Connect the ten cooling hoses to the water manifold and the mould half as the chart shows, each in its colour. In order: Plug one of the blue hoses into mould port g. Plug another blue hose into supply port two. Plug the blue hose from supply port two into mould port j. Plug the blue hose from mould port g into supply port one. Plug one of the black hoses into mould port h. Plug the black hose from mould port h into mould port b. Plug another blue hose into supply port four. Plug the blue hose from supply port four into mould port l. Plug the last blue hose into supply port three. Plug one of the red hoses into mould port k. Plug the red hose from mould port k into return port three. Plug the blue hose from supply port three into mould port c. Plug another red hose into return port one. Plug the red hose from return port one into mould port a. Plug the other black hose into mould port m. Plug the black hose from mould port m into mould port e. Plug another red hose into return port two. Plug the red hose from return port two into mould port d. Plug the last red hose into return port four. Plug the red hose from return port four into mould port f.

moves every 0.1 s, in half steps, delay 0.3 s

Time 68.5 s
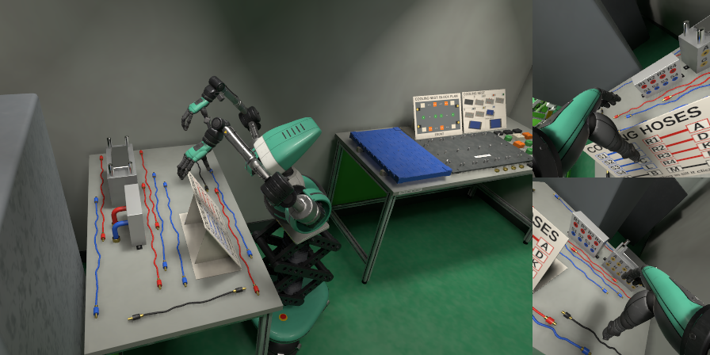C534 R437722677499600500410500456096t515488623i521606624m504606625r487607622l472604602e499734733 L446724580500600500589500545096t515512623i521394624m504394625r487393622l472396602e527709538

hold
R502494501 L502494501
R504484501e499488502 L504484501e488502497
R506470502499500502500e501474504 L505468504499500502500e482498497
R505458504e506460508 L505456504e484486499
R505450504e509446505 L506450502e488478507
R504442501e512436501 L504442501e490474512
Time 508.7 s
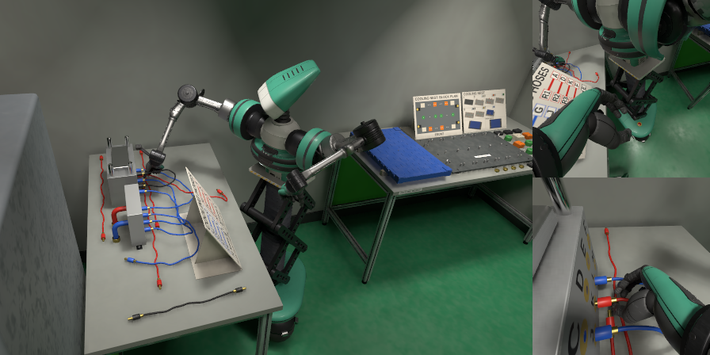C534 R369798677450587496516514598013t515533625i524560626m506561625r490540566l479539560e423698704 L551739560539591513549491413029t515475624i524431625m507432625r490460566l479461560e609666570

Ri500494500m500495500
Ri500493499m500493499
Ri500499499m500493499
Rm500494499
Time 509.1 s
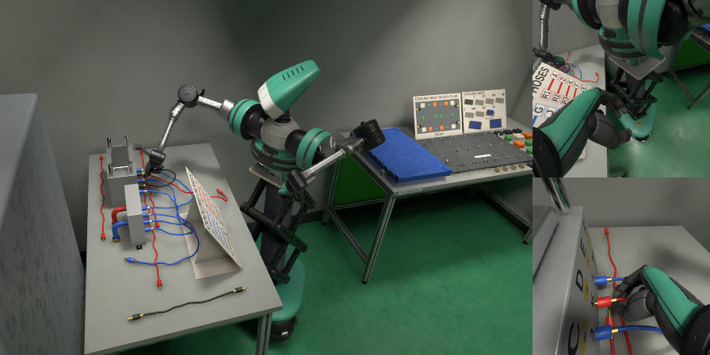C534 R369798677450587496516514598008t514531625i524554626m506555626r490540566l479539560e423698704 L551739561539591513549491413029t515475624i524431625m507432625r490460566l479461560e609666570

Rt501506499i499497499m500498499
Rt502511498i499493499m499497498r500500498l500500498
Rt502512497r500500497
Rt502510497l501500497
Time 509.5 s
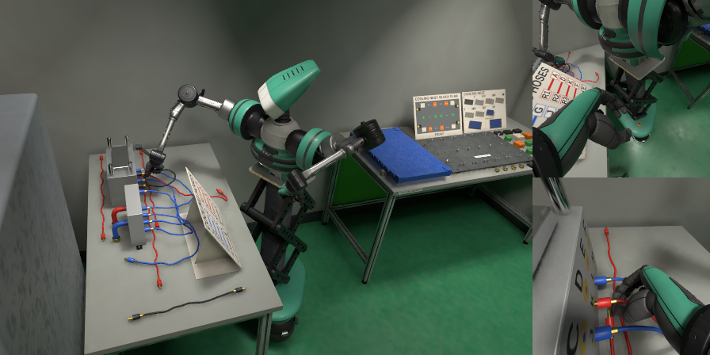C534 R369798677450587496516514598006t514530625i524552625m507550626r490540566l479539560e423698705 L551739560539591513549491413029t515475624i524431625m507432625r490460566l479461560e609666570

Rr500500497
R498500500t502509498r500500497l501500498
R492500497t502510498i498494498l500500498
R486500496m500496498r500500497l500500498
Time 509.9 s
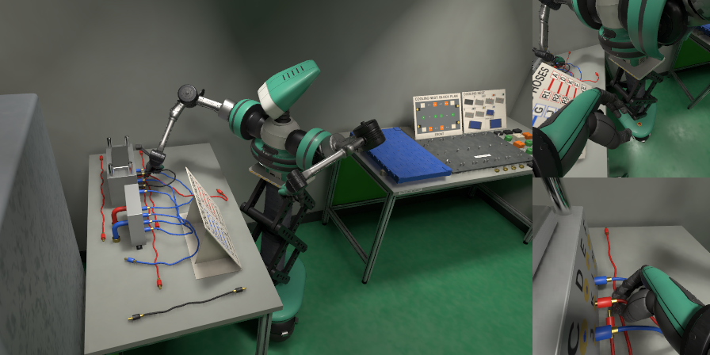C534 R369798677450587496516514598003t514532624i525551626m506550625r490540563l479539557e423698704 L551739560539591513549491413029t515475624i524431625m507432625r490460566l479461560e609666570

R480500499t503510497l500500498
R480498499t504511497i497492497m500495498r500501497l500501498
R480496495t504512497i497492497l500501498
R483494492t505512497i497491497m499495498
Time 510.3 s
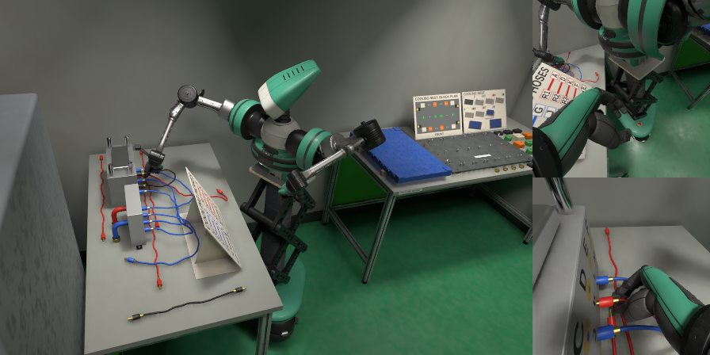C534 R367798677451587496516514598001t512535624i525551626m506549625r490540560l479539554e423698703 L551739561539591513549491413029t515475624i524431625m507432625r490460566l479461560e609666570

R485494490t506513496i497490496m499494497r500501498l500501498
R487492492t506514496i497489496
R487490494r500501499l500501499
R486490498m500494497r499502499
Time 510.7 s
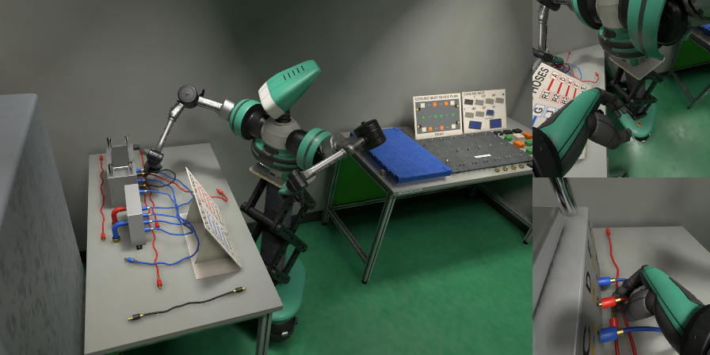C534 R367798677451587496517514598000t510537623i524552626m506549625r490541557l478540552e423698703 L552739561539591513549491413029t515475624i524431625m507432625r490460566l479461560e609666570

R484494500
R484496498
R487496494
R487496492
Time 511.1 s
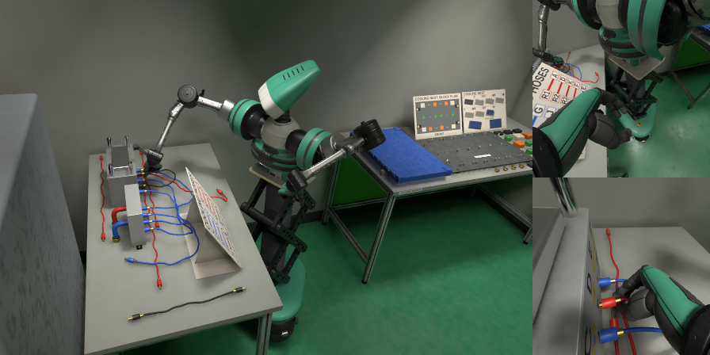C534 R366797677451587496516514598000t509537624i524551626m506548625r490543556l478541551e423698703 L551739561539591513549491414029t515475624i524431625m507432625r490460566l479461560e609666570

hold
hold
hold
R503494496
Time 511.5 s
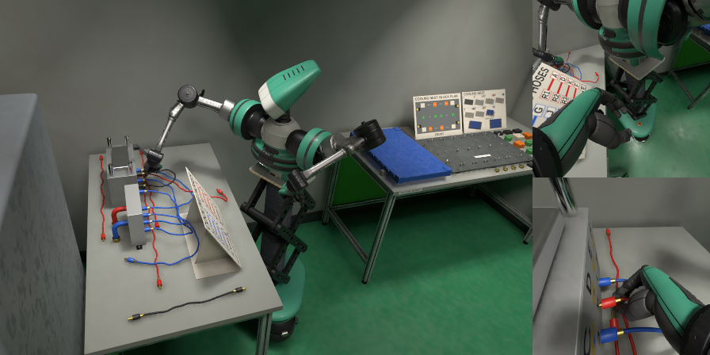C534 R366797677451587496517514598000t509537623i524551626m507548625r490543556l478541551e423698703 L551739561539591513549491413029t515475624i524431625m507432625r490460566l479461560e609666570

R516496498t507509498i499494498m499499499r500499502l500499501
R514496500t506501500i501506501m500508500r500499503l501499503
Rt504495501i500510500m501514501r500498508l501498507
R508496501t503494500i500511500m500515501r500499505
Rt503495500i499512499m500509501
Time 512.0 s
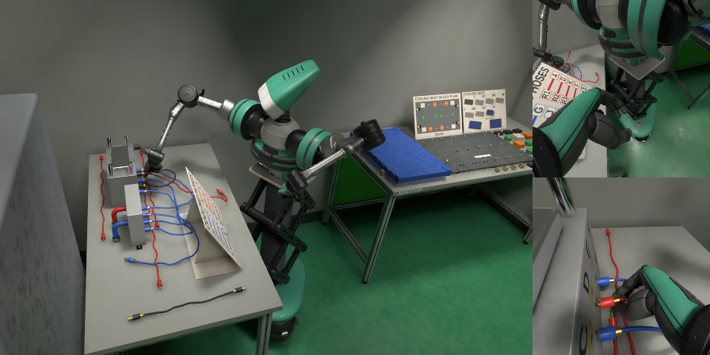C534 R368797677450587496516514598000t512536624i525552626m506549625r490542557l478541552e423697704 L551739561539591513549491414029t515475624i524431625m507432625r490460566l479461560e608666570

Ri499505499m499503500r500500502l500500502
Rt500499500l500500502
Rt499501500r500500502
Ri500499500r500500502
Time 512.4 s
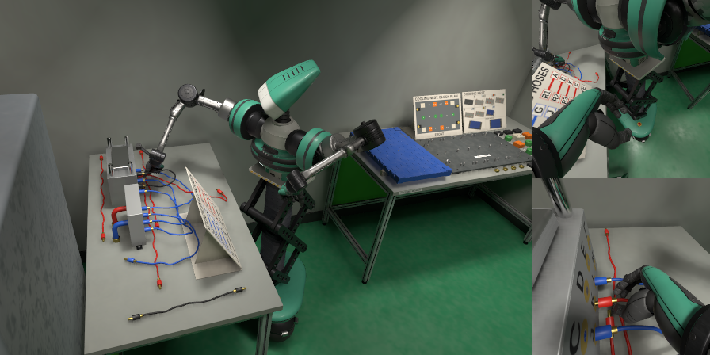C534 R369797677450587496516514598019t515530624i524564626m507564625r490541563l479539558e423697705 L551739560539591513549491414029t515475624i524431625m507432625r490460566l479461560e609666570

Rt500504500i500496500m500497500r500499502
Rt500505500i500495500m500495500
Rt500505500i500494500m500495500
Rt500499500i500494500m500495500
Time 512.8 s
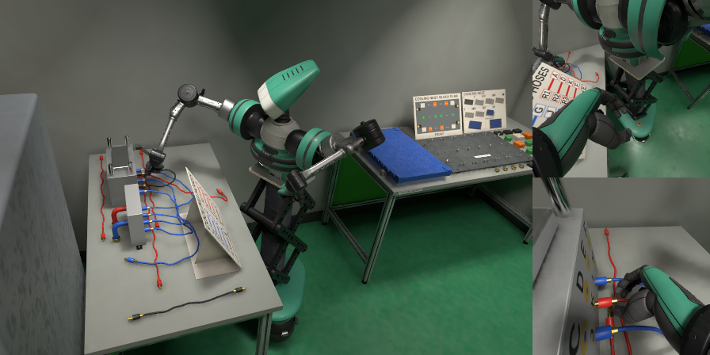C534 R369797677450587496516514598018t515530624i523563626m506564625r490541565l478539560e423697705 L551739560539591513549491413029t515475624i524431625m507432625r490460566l479461560e609666570

Rt500499500i500494500m500494500
Ri500494500m500494500
Ri500494499m500494499
Ri500493499m500493499
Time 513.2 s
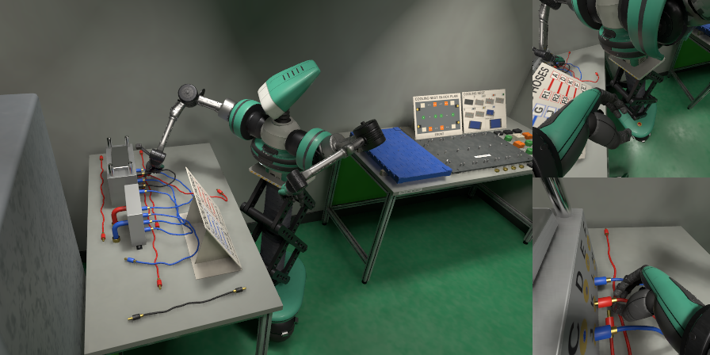C534 R369797677450587496516514598011t515532625i524556626m506559626r490540566l478539560e423697705 L551739560539591513549491413029t515475624i524431625m507432625r490460566l479461560e609666570

R498500500i500499499m500493499
Rm500493499
Rt501506499i499498500m500497499
Rt501512497i499495499m499495497r500500498l501500499
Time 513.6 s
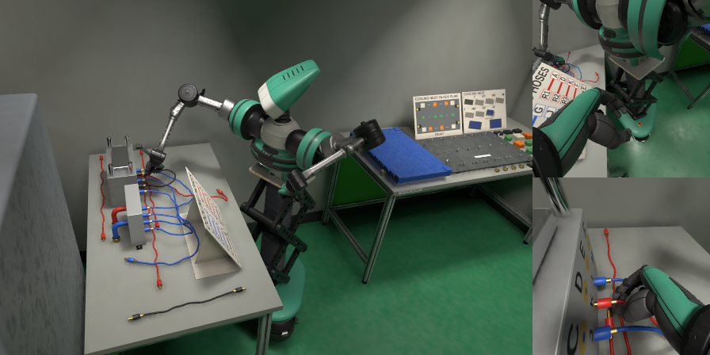C534 R369797677450587496516514598007t514530625i524550626m506554626r490540566l478539560e423697705 L551739561539591513549491413029t515475624i524431625m507432625r490460566l479461560e609666570

Rt502518495i498493498m499493495r500500497l501500497
Rt502520494i498492497m499491495
Rr500500497l501500497
Rr500500497
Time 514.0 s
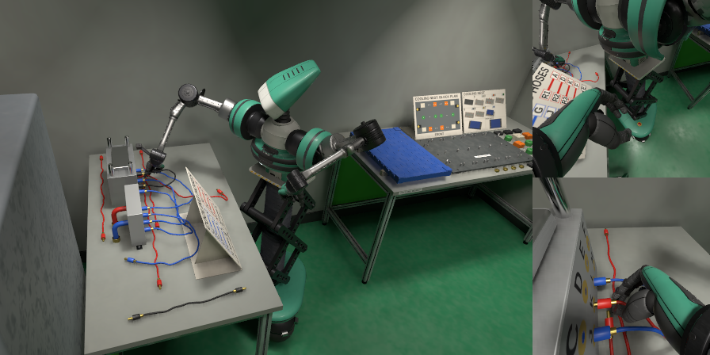C534 R369797677450587496516514598005t514531625i524550625m506553626r490540565l479539559e423697705 L551739561539591513549491413029t515475624i524431625m507432625r490460566l479461560e609666570

R496500499l501500498
R490500497r500500497l500500498
R487500494l500500498
R483500492
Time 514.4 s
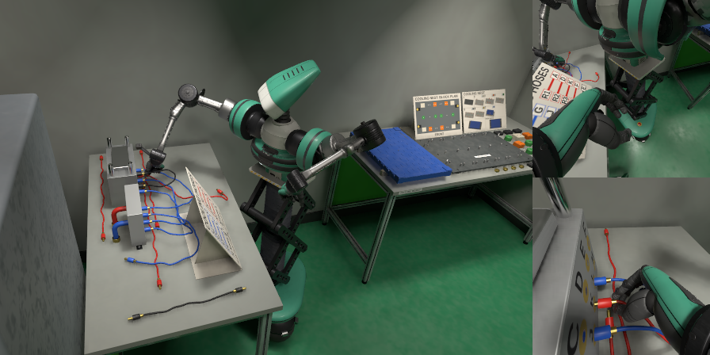C534 R369797677450587496516514598004t514532625i524549625m506553626r490540562l479539556e423697705 L551739561539591513549491413029t515475624i524431625m507432625r490460566l479461560e609666570

R477502489r500501497l500501498
R476504487
R474502486
R476500487r500501499l500501499
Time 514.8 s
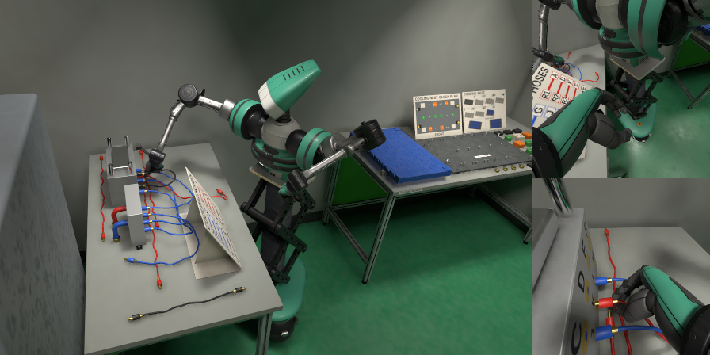C534 R368797677451587496516514598003t512533624i525550626m506553626r490540559l479540553e423697703 L552739561539591513549491413029t515475624i524431625m507432625r490460566l479461560e609666570

R476498487
R475496489
R475494493r500501499l500501499
R475498494
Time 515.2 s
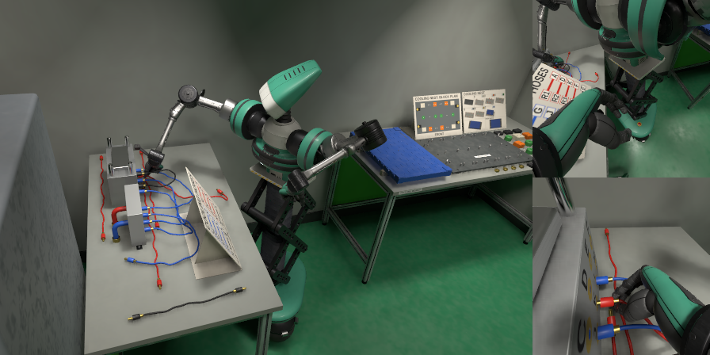C534 R368797676451587496517513598003t512535624i525551626m506554626r490541557l478541552e423697702 L552739561539591513549491413029t515475624i524431625m507432625r490460566l479461560e609666570

R476504497
R484506496
R485504492
hold
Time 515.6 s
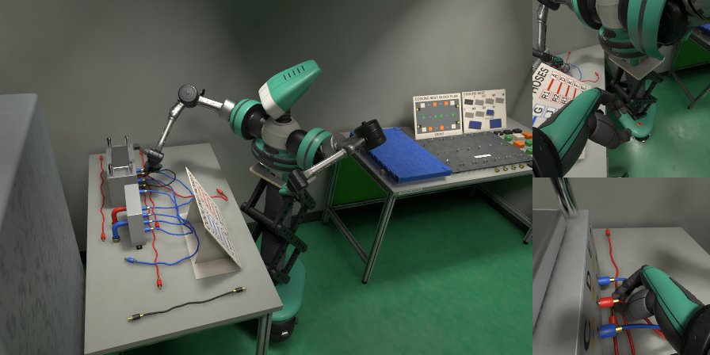C534 R367796676451587496516513598002t512535624i525551626m506554626r490542556l478542551e423697702 L552739561539591513549491414029t515475624i524431625m507432625r490460566l479461560e609666570

R485504492
hold
hold
R492504497
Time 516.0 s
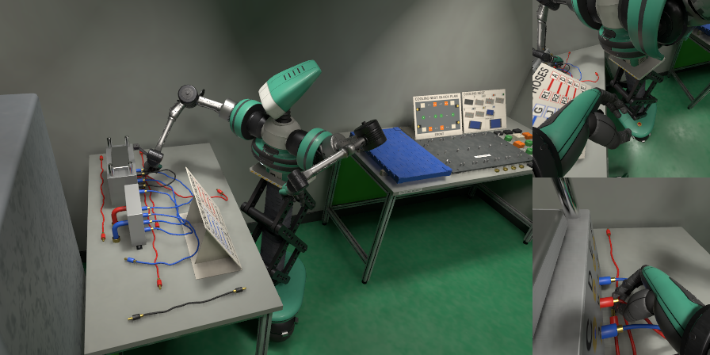C534 R367796676451587496516514598002t512535624i525551626m506554626r490542556l478542551e422697702 L552739561539591513549491413029t515475624i524431625m507432625r490460566l479461560e608666570

R500504502
R503504505
R507504505
hold
hold
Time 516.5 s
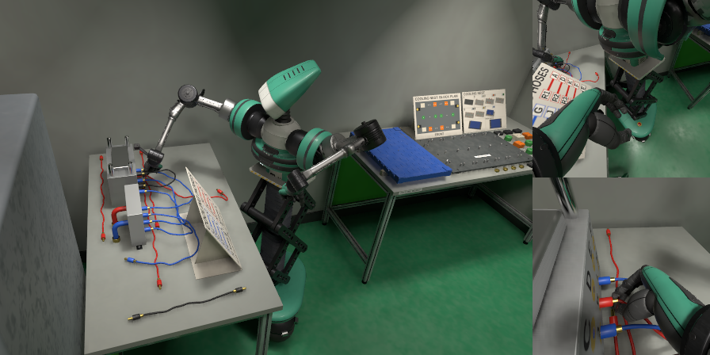C534 R367796676450587495516514598003t512534624i525551626m506554626r490542556l478542551e423697704 L551739561539591513549491414029t515475624i524431625m507432625r490460566l479461560e609666570

R504502503
hold
Rr499501500
Rt503510497i498498499m500496497r500500501l500499501
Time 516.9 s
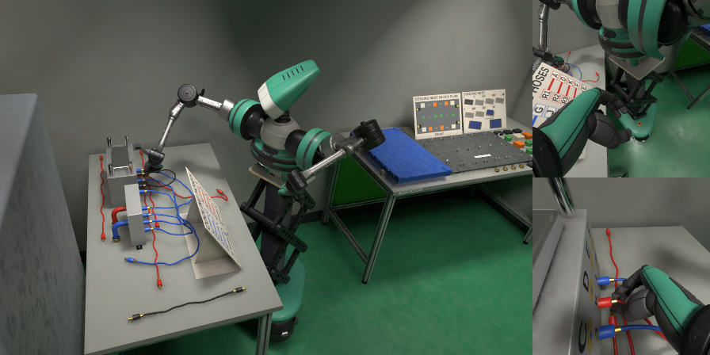C534 R367797676450586495516514598003t513534624i525550626m506553626r490542556l478542551e423697704 L551739560539591513549491414029t515475624i524431625m507432625r490460566l479461560e608666570

Rt503500499i500508500m500507499r500499506l501498505
Rt502493500i500516501m500514499r500497506l501497506
Rt501492500i500517499m500514499r500499507l501498507
Rt500492500i499512499m500510500
Rt500497500i499505499m500503500r500501503l500500502
Rr500500502l500500501
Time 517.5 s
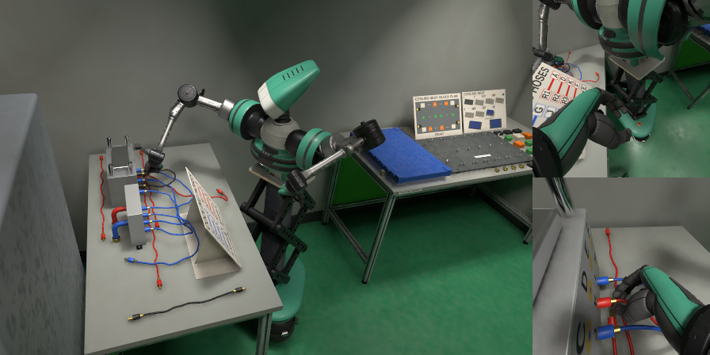C534 R368797677450587496516514598017t515530624i525561626m506563625r490540562l479539556e423697704 L551739560539591513549491413029t515475624i524431625m507432625r490460566l479461560e609666570

R500496500
R508476503
R515454506
R516428504e519484551
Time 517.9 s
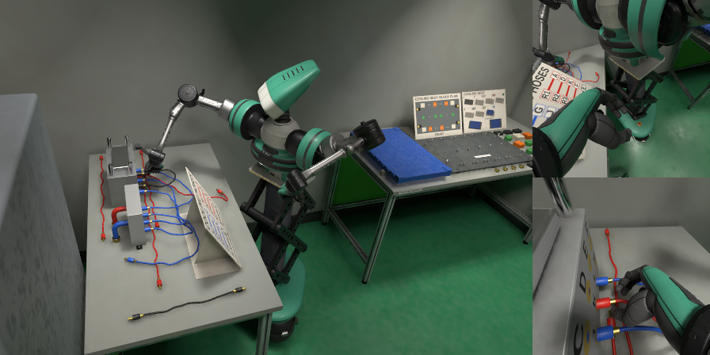C534 R368797677450587496516514598029t515525624i524569625m506568625r490540566l478539559e423697704 L551739560539591513549491413029t515475624i524431625m507432625r490460566l479461560e609666570

R512412502e523480552
R506402501
R504402503500502500500
R513406510500506498500
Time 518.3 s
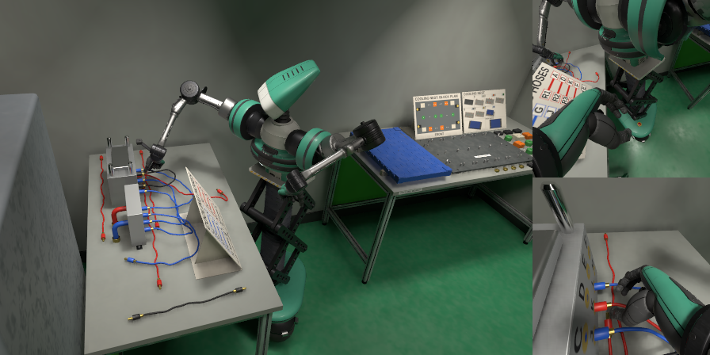C534 R370786678450587495516514598029t515525624i524569625m506568625r490540566l479539559e427693714 L551739560539591513549491413029t515475624i524431625m507432625r490460566l479461560e608666570

R527416522498510498500
R547440541497516495500
R563466557495522495500
R572486564495526495500
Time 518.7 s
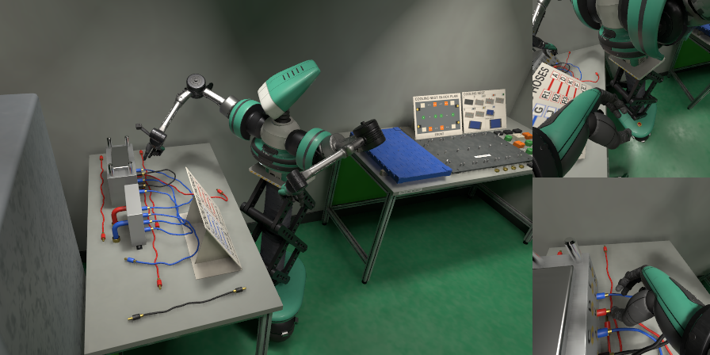C534 R374764680451587496519515597029t515525624i524569625m506568625r490540566l479539559e433688722 L551739560539591513549491413029t515475624i524431625m507432625r490460566l479461560e608666570

R576494565495526495500
R576498565495526495500
R576498567493526495500
R576498567493526495500
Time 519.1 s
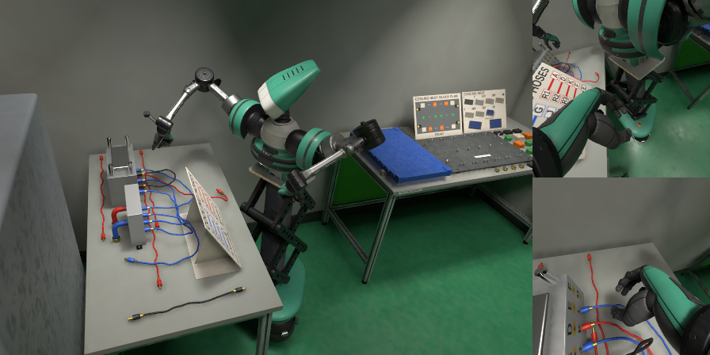C534 R388760692453588499534519592029t515525624i524569625m506568625r490540566l479539559e444681731 L551739561539591513549491414029t515475624i524431625m507432625r490460566l479461560e609666570

R576498567493526495500
R576498567493526495500e578474531
R576498567492526497500e584502550
R576498567492526497500e591526561
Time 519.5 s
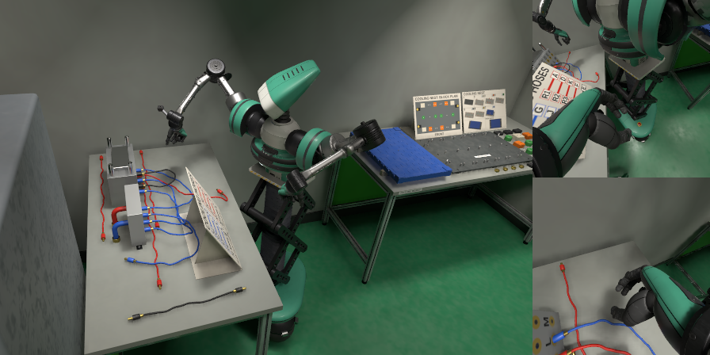C534 R404760705455589502550523583029t515525624i524569625m506568625r490540566l479539559e459671737 L551739560539591513549491413029t515475624i524431625m507432625r490460566l479461560e608666570

R572500564492524497500e593538559
R561500553494520497500e583538546
R545500539496516497500e562532531
R524500519e532518515
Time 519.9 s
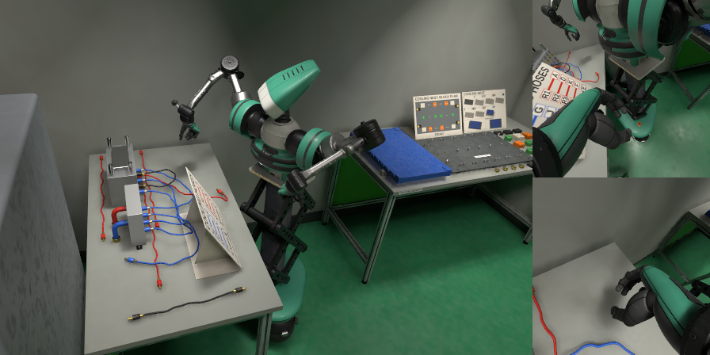C534 R417760717457590504563527573029t515525624i524569625m506568625r490540566l479539559e478675748 L551739560539591513549491413029t515475624i524431625m507432625r490460566l479461560e608666570

R507500507e509506505
hold
hold
hold
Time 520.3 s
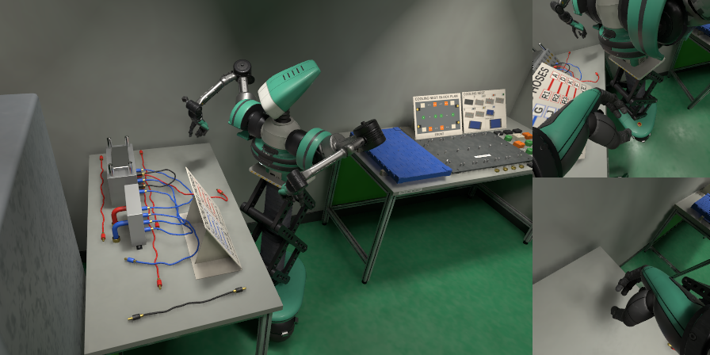C534 R425760724458591505569528567029t515525624i524569625m506568625r490540566l479539559e486679752 L551739561539591513549491414029t515475624i524431625m507432625r490460566l479461560e609666570

B501505500
B503514500
B505525500
B506534500
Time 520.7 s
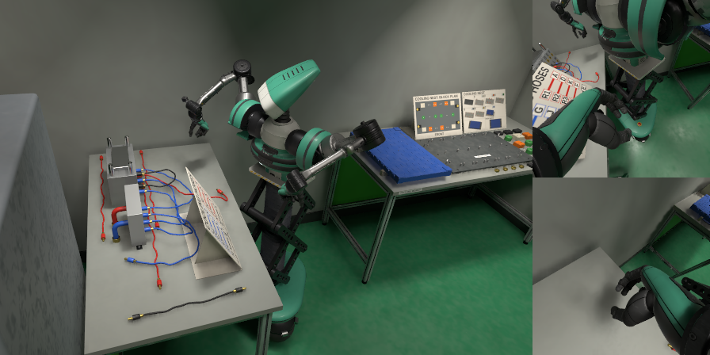C534 R425760724459591506569527567029t515525624i524569625m506568625r490540566l479539559e486679752 L551739561539591513549491413029t515475624i524431625m507432625r490460566l479461560e609666569

B508543500
B510550500
B511556500
B511561500
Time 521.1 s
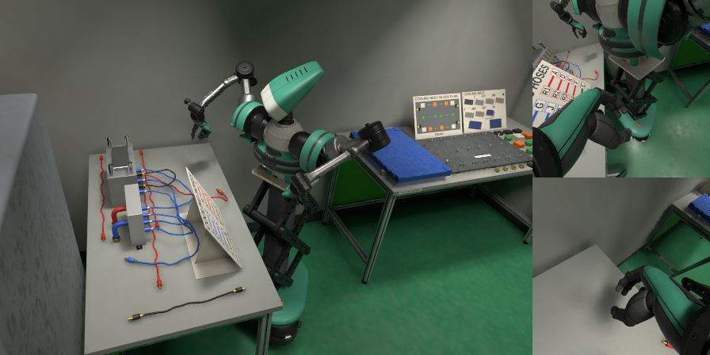C534 R434760713459591506569527567029t515525624i524569625m506568625r490540566l479539559e495679741 L559739550539591513549491413029t515475624i524431625m507432625r490460566l479461560e617666559

B512564500
B513564500
B512563500
B511560500
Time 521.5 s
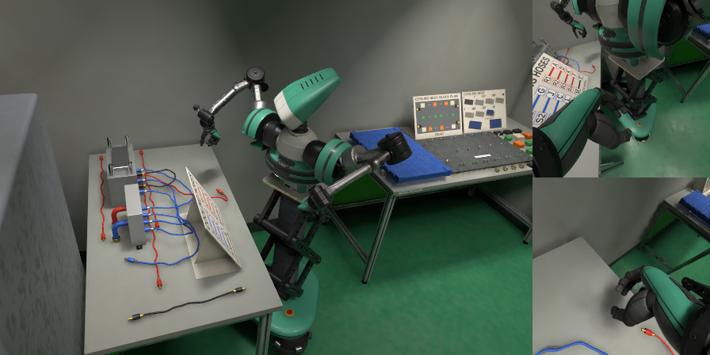C534 R447760696459591506569527567029t515525624i524569625m506568625r490540566l479539559e510679721 L572739533539591513549491413029t515475624i524431625m507432625r490460566l479461560e632666539

B511555500
B510549500
B508542500
B506532500
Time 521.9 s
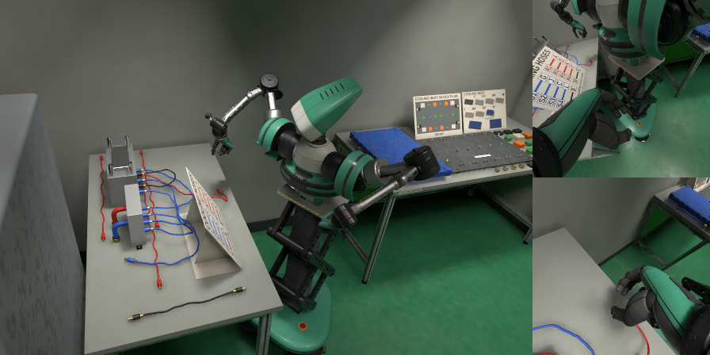C534 R465759673458591506569527567029t515525624i524569625m506568625r490540566l479539559e525679701 L591739509539591513549491413029t515475624i524431625m507432625r490460566l479461560e648666519

B504522501
B502512500
hold
hold
